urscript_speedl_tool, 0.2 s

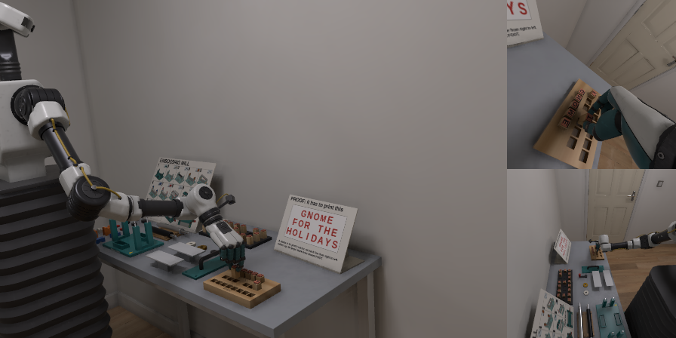R -99 526 1209, 0 100 0, 71 0 -70, 4, tips 15 34 124, 16 61 125, 7 45 63, -10 43 56, -22 42 51. Base. Camera 595, -2 20 98, 100 8 0

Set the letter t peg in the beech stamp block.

speedl(in_tool([-0.004, -0.012, 0.038, 0.00, 0.00, 0.00]), a=5)
rq_move(255)
set_thumb([0.000, 0.000, 0.000])
set_index([0.000, 0.000, 0.000])
set_middle([0.000, 0.000, 0.000])
set_ring([0.000, 0.000, 0.000])
set_little([0.000, 0.000, 0.000])
set_base([0.000, 0.000, 0.00])
